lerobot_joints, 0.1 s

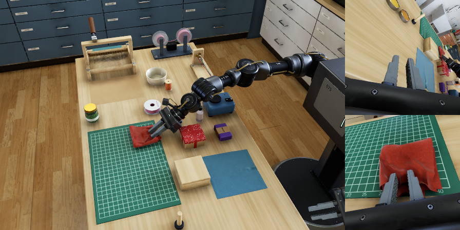R joints 96 2 -101 29 -35 -8 -70, 906 -128 840, 84 12 -53, 14 -99 0, 20. L joints 158 90 -131 131 -51 -11 -25, 511 423 929, 86 -27 -43, 4 -81 59, 16. Torso joints 474. Camera 1067 797 1816, -19 -71 -68, -97 26 0
{"right_j1.pos": 95.6, "right_j2.pos": 2.3, "right_j3.pos": -101.4, "right_j4.pos": 28.7, "right_j5.pos": -35.1, "right_j6.pos": -7.9, "right_j7.pos": -69.7, "right_grip.pos": 18, "left_j1.pos": 157.5, "left_j2.pos": 90.5, "left_j3.pos": -131.4, "left_j4.pos": 131.3, "left_j5.pos": -51.4, "left_j6.pos": -10.7, "left_j7.pos": -25.1, "left_grip.pos": 14, "t1.pos": 473.9}

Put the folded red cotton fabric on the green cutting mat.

{"right_j1.pos": 95.6, "right_j2.pos": 1.6, "right_j3.pos": -101.5, "right_j4.pos": 27.9, "right_j5.pos": -35.2, "right_j6.pos": -7.8, "right_j7.pos": -69.7, "right_grip.pos": 16, "left_j1.pos": 157.5, "left_j2.pos": 90.5, "left_j3.pos": -131.4, "left_j4.pos": 131.3, "left_j5.pos": -51.3, "left_j6.pos": -10.7, "left_j7.pos": -25.2, "left_grip.pos": 14, "t1.pos": 473.9}
